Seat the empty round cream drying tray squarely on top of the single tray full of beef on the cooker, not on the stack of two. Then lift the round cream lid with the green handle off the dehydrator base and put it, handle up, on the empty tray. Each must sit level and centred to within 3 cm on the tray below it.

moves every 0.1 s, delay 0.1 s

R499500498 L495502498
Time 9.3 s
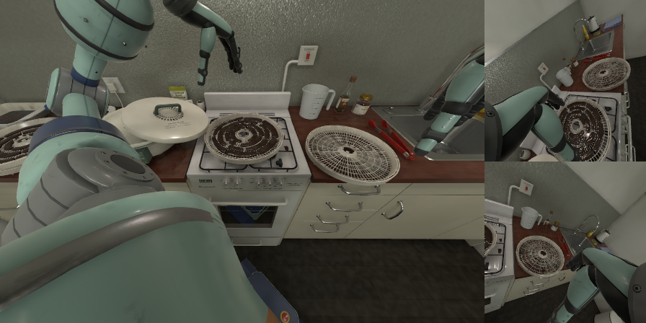C547 R570539300500600500571500570096t515488623i521606624m504606625r487607622e606502222 L485537359500600501429500429096t515512623i521394624m504394625r487393622e403541336

L493502498501499500500t500497501i500503501m500504500r500504500e494490496
L488504502501496500500t500493501i500507501m500507500r500507500e501505500
Re502506503 L483508508502492499500t500490501i500510501m500510500r500510500e505517503
L478511514503487500500t500489500i500511500m500511500r500511500
R498498500 L474512517504484501500t500489500i500510500m500511500r500511500e500517498
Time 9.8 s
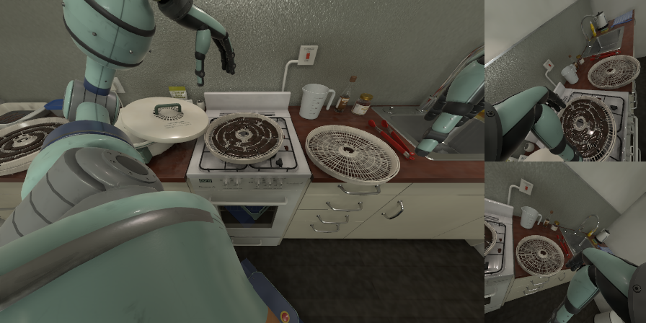C547 R570539300500600500571500570096t515488623i521606624m504606625r487607622e606502221 L481538362501600503436503423086t515504624i521403626m504402625r488402622e405547338

L472512519504483501500t500489500i500510500m500511500r500511500e496514495
L470512519504482501500t500489500i500510500m500511500r500511500e492510492
L469511519505481501500t500489500i500511500m500511500r500511500e489506490
L469511520505481502500t500489500i500511500m500511500r500511500e486504489
L470511521505481502500t500490500i500511500m500511500r500511500e486500489
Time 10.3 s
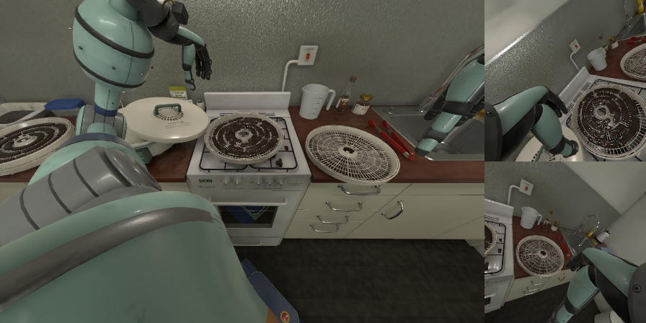C547 R570539300500600500571500570096t515488623i521606624m504606625r487607622e606502222 L466545373498600509464508407052t515487624i521420626m504419625r488419622e405560335

L472511522505481501500t500492500i500505500m500505500r500505500e486497489
L472510523505482501500t500498500i500504500m500504500r500504500e488495491
L471511523505482502500t500497500i500502500m500502500e493498494
L470512522505481501500i500504499e495501495
L470512521505481501500t501489498i500508499m500504499e498501497
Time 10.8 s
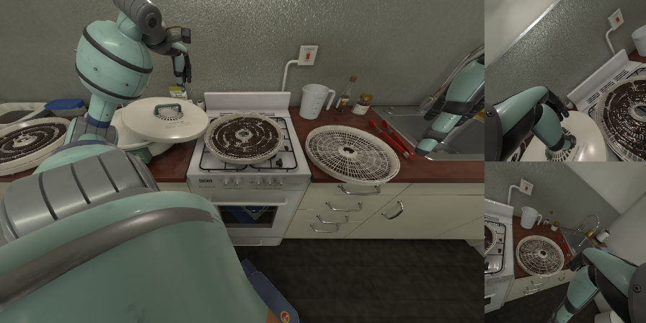C547 R570539300500600500571500570096t515488623i521606624m504606625r487607622e606502222 L451552386492598515498515401035t515479624i521429626m504428625r488428622e400565329

L471511520504482501500t500499500i500501500m500501500e497499498
L472512519504482501500i500498500
L473514518505481501500
L475517518505481501500i500498500m500499500
L476519518504482501500
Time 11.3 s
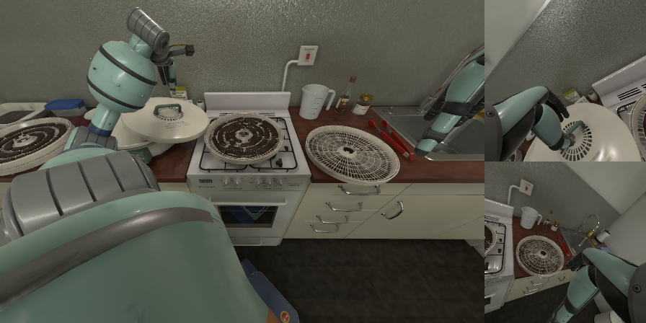C547 R570539300500600500571500570096t515488623i521606624m504606625r487607622e606502222 L436559397485597519532523408032t515476624i521430625m504430625r488428622e398570325

L478520517504483501500
L481520514504484501500
L485516510504488500500
L489511506503492500500
L494506503501496500500
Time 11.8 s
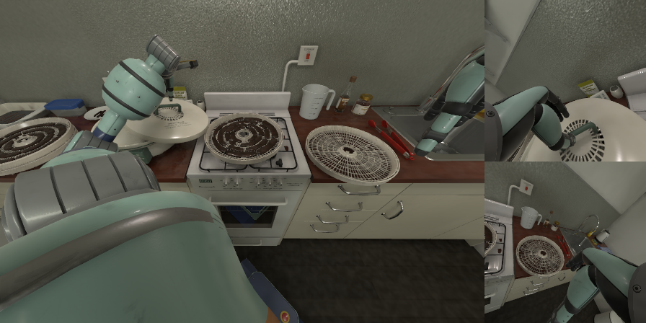C547 R570539300500600500571500570096t515488623i521606624m504606625r487607622e606502221 L426569405478596520555529422032t515477624i521429625m504429625r488428622e398572324

hold
L499500499500500500500
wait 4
L499499498
hold
L499499498
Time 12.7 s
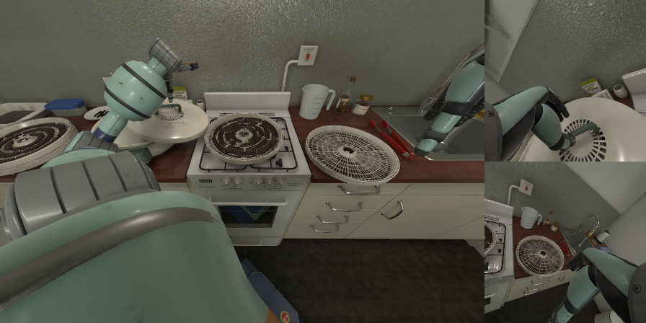C547 R570539300500600500571500570096t515488623i521606624m504606625r487607622e606502221 L425570406478595520557529423032t515477624i521429625m504429625r488428622e398572323

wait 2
L497508500
L495517502500500500500e499497501
L494523503
L494524504
L495522503500500500500
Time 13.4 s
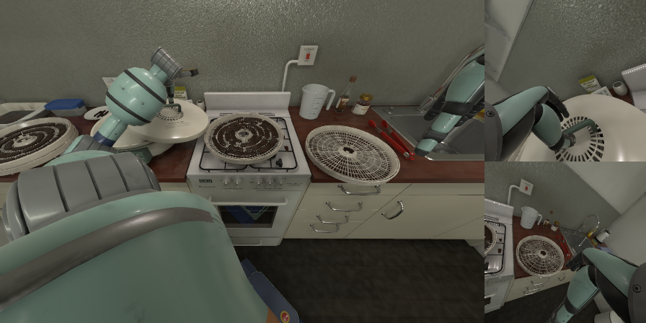C547 R570539300500600500571500570096t515488623i521606624m504606625r487607622e606502222 L423576407477595520557529423032t515477624i521429625m504429625r488428622e397575321

L496517502
L497509501
hold
L499499499500500500500
hold
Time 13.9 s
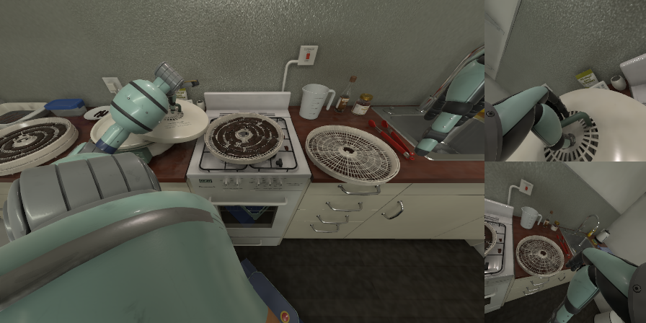C547 R570539300500600500571500570096t515488623i521606624m504606625r487607622e606502221 L422583408477595519557529424032t515477624i521429625m504429625r488428622e397578319

Lt500498500i500501500m500501500r500502500
Lt500495500i500504500m500505500r500505500
Lr500505500
Lt500495500i500504500m500505500r500505500
Lt500496500i500504500m500505500r500505500
Lt500496500i500504500m500505500r500505500
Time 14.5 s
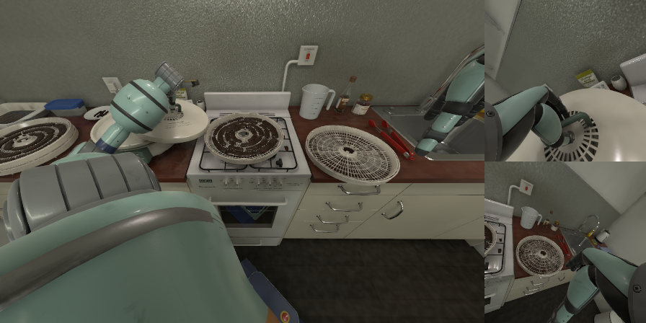C547 R570539300500600500571500570096t515488623i521606624m504606625r487607622e606502221 L422583408477595519557529424022t515471624i521434625m504435625r488434622e397578319

Lt500496500i500504500m500505500r500505500
Lt500496500i500504500m500505500r500505500
Lt500496500i500504500m500505500r500505500
Lt500496500i500504500m500505500r500505500
Lt500496500i500504500m500505500r500505500
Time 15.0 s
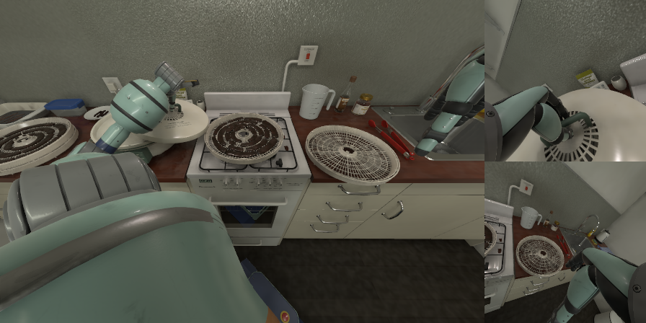C547 R570539300500600500571500570096t515488623i521606624m504606625r487607622e606502221 L422583408477595519557529424009t516465624i521440625m504442625r488442622e397578319

Lt499496500i500504500m500505500r500505500
Lt499495500i500505500m500505500r500505500
Lt499500500i500505500r500501500
Lt501491497i500504498m500502498r500502499
Lt503475489i499512494m500505496r501504498
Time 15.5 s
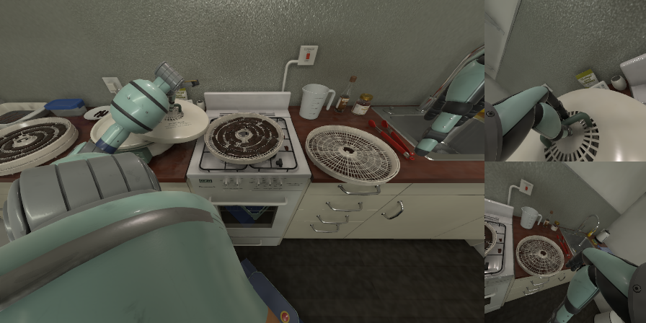C547 R570539300500600500571500570096t515488623i521606624m504606625r487607622e606502221 L422583408477595519557529424002t515463625i521445626m504448626r487447622e397578319

Lt506461478i498520489m501509494r501506497
Lt506460475i498522488m501511494r501506497
L500497498t505468480i498522488r501505498
L500489498t505469480i497521489m500507496r500503499
L499480497500501498500i497522489r500502500
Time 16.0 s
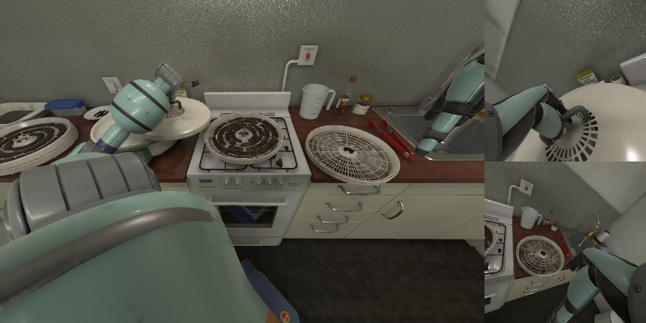C547 R570539300500600500571500570096t515488623i521606624m504606625r487607622e606502221 L422583408477595519557529424000t516452621i522446624m505453622r488451620e397578319

L497474497501501493500m500507496
L494472497503500488500i499524488e504492510
L493472497503500486500t506469480r500502499e504493509
L493474496503500486500e505493510
L495479496502500489500
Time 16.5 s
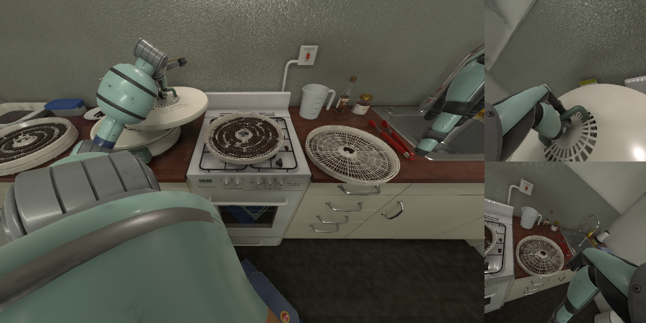C547 R570539300500600500571500570096t515488623i521606624m504606625r487607622e606502221 L421570408494597523561522424000t515451621i521445625m503454622r488452620e398577321

L497486497501500493500
L499492499501500497500m502507497
L499496499r500501500
hold
Li499525487m502507496
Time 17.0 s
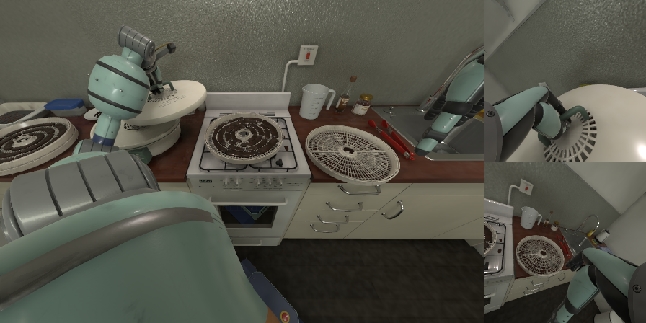C547 R570539300500600500571500570096t515488623i521606624m504606625r487607622e606502221 L420565407502597524563517425000t515451621i520445625m503455622r488452620e399577322

L498499498t506469480
L493500497
L485501495500500501500
L476502493
L468504491500500502500
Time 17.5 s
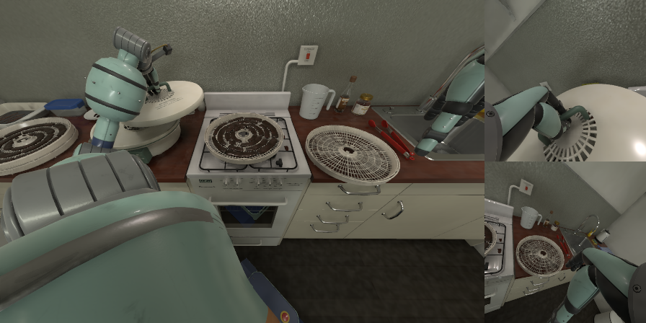C547 R570539300500600500571500570096t515488623i521606624m504606625r487607622e606502221 L416566406501597524563518425000t515451621i521445625m505454622r487452620e399579320

L459506490500500503500
L455507489500500503500e494507486
L456510489500500503500
L460514490500500503500
L472518492500499503500r500501500
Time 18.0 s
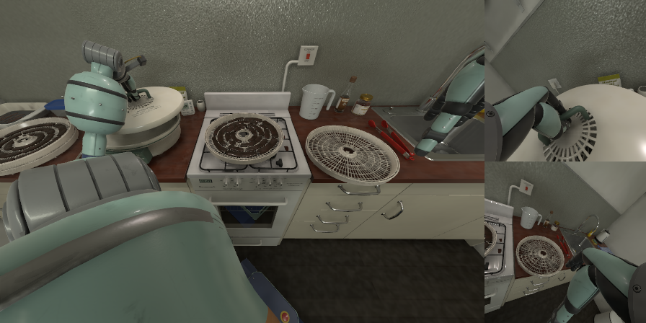C547 R570539300500600500571500570096t515488623i521606624m504606625r487607622e606502221 L394571402497597524562521425000t515451621i521445625m505454622r487452620e397585312

L484520495m501508495
L493519498
L498516499
L500512499
L500510498
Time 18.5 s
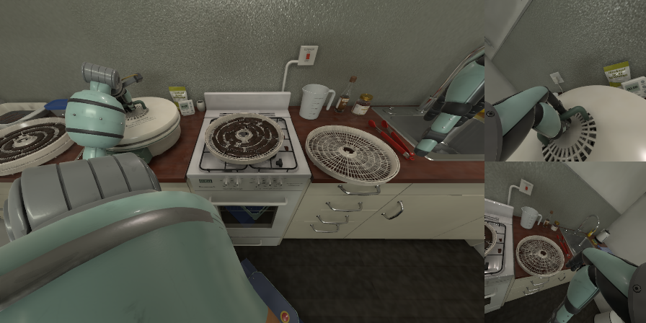C547 R570539300500600500571500570096t515488623i521606624m504606625r487607622e606502221 L388582401495597524562522425000t515451620i521445625m503455622r487452621e397592305

L499505498
hold
L499499499
Lm502508495
hold
hold
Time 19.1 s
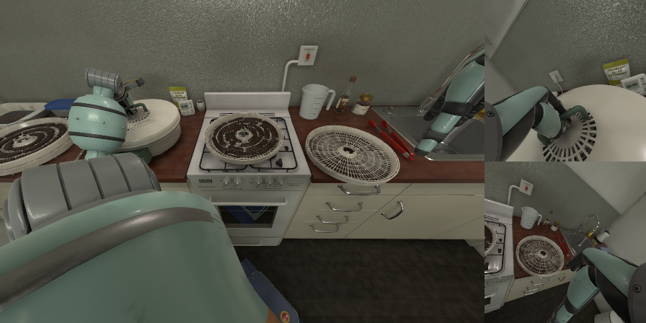C547 R570539300500600500571500570096t515488623i521606624m504606625r487607622e606502221 L388584400495597524563522425000t515450620i521445625m504455622r487452621e398593304

Le509503510
Le514507513
Rt500501501i500499501m500498500r500498500 Lt504476486i499520491m501506496e514506513
Rt500505501i500495501m500495500r500495500 Lt501492496i500507498m500502499
Rt500508501i500492501m500492500r500492500 L499498499t500501500i501500500m500499500r500499500
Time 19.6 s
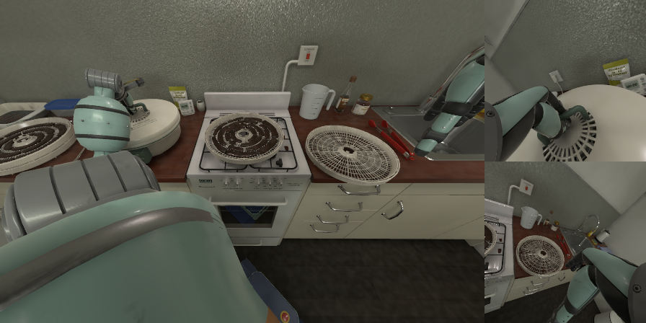C547 R570539300500600500571500570096t515489623i521605625m504605625r487605622e606502221 L388584400495597524563522425000t515451620i520444625m503455622r487452621e402596306

Rt500510501i500490501m500490500r500490500 L499498499
Rt500511500i500490500m500489500r500489500 L499497499t500501500i500500499m500499500r500498500
Rt500511500i500490500m500489500r500489500 Li499500499m500498500r500498500
Rt500511500i500490500m500489500r500489500 Lt499503500i499498499m500496500r500496500
Rt500511500i500489500m500489500r500489500 L500497500t499509501i499494500m500488501r500491500
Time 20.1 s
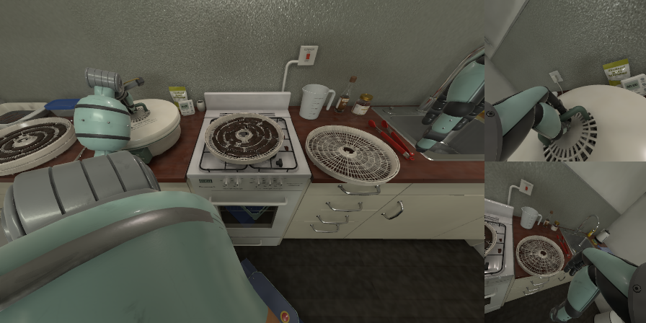C547 R570539300500600500571500570070t515504624i521589625m504590625r488590622e606502221 L388584401495597524563522425000t516452621i521442625m504454622r487450621e402596307

Rt500511500i500489500m500489500r500489500 Lt499516503i500491500m500483502r500489500
Rt500511500i500489500m500488500r500489500 L499497499t499520504i500488501m500481503r500486501
Rt500510500i500495500m500490500r500495500 L499496498t500517503i500490501m500485503r500489501
Rt500502500i500495500m500495500r500495500 L499490496t500511501i500494500r500489501
Rt500502500i500496500m500497500r500496500 L501482494i500499500
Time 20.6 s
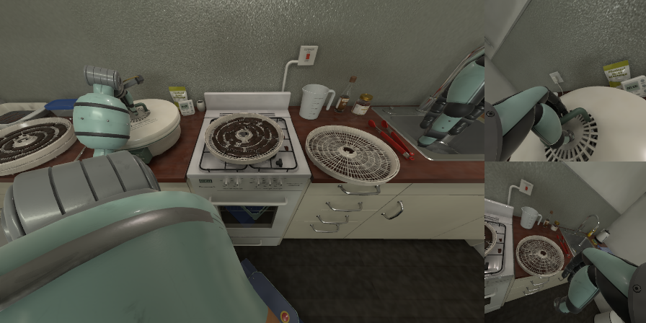C547 R570539300500600500571500570039t515520624i521575626m504573625r488575622e606502222 L388582401495597524563522425028t515473624i521428626m504432625r487434621e402595307

Rt500501500i500497500 L504473491i500501500
Rt501512498i500493499m500496499 L510467491r500499500
Rt500502500i500499500m500499500 L524472493500501499500
L537481497500502497500
L547488500500503497500
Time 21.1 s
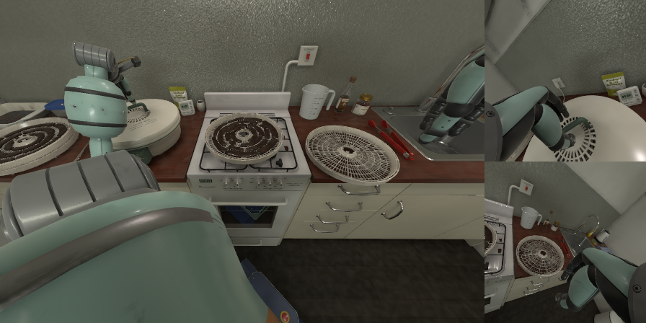C547 R570539300500600500571500570029t516526624i521569625m504570625r488571622e606502222 L396568397496597525562522425033t515477624i521429626m504429625r487428622e401590313

Rm500501500 L551492501500502497500
L551495499499502497500e505486519
L548497497499502497500e505486518
Re498493496 L530499497
Re493480490
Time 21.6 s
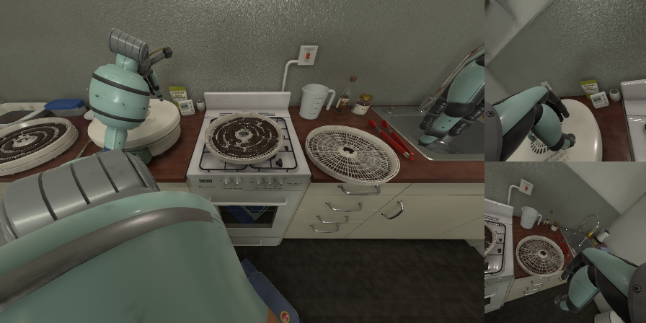C547 R570539300500600500571500570033t515522624i521570626m504571625r488571622e606502221 L422565397501597524560519423033t515477624i521429626m504429625r487428622e404586320

Re490475488
Re488476489
Re486477490
Re484478492
Re483479493
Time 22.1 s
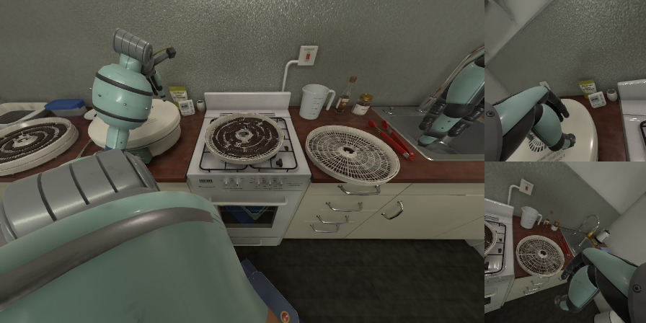C547 R570539300500600500571500570033t515522624i521570626m504571625r488571622e599487214 L423565397501597524560518422033t515477624i521429626m504429625r487428622e405586321

R499499499e481480495
Re480481496
Re478482498
R499499499e479484499 L502499499
R502503501501498499500e491494503 L520499499500501498500
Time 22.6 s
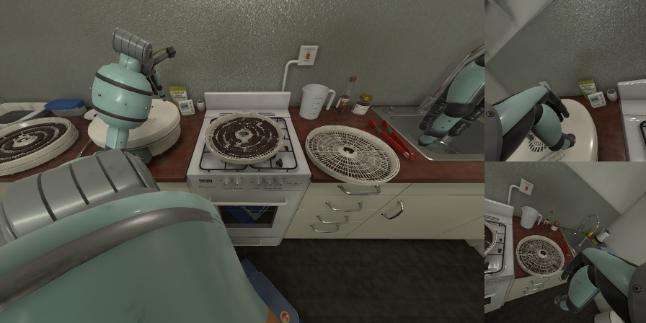C547 R570539300500600500571500570033t515522624i521570626m504571625r488571622e586473208 L423565397501597524560518422033t515477624i521429626m504429625r487428622e404585321

R507507504502495499500e506505507 L541499498500502497500e502482515
R513515508503491498500e517514508 L552503497500502497500e497474516
R519521511504488497500 L554507497500502497500e498471518
R523525512505486497500 L553509498500502497500e504473521
R525526513506485497500 L552509499500502497500
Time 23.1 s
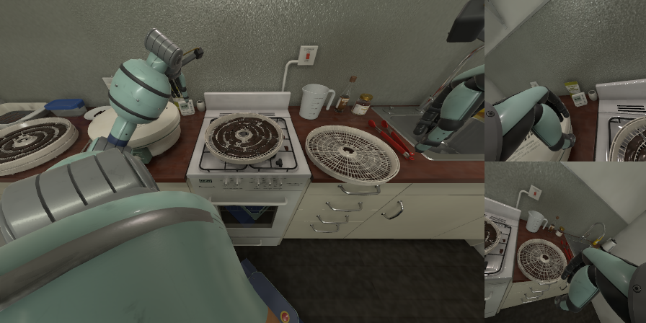C547 R577546305504600505560494580033t515522624i521571626m504571625r488571622e587473207 L446567397506597524559516421033t515477624i521429626m504429625r487428622e404578326

R526527513506484496500 L551508499500503496500
R525527513506484496500 L550506498500503496500
R524526513506484497500 L549506497500502496500
R525525513505485497500 L549508497500502497500e532486526
R525525512505485496500 L551509498500502497500e537491525
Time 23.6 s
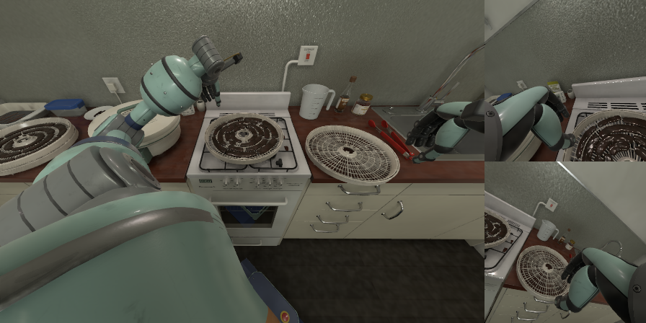C547 R591561313507598516533482593033t515522624i521571626m504571625r488571622e601486206 L475571396512596523557513419033t515477624i521429626m504429625r487428622e411568337

R525527512506484496500e526542506 L551508500500502496500e545498523
R524529513506484497500e525545508 L553507499500503496500e550504521
R525531513506484497500e515534513 L555508498500503496500e552507518
R523531512505484497500e502517521 L553507498500502496500e553509514
R521531512505484497500e491503533 L549507498500502496500e554512510
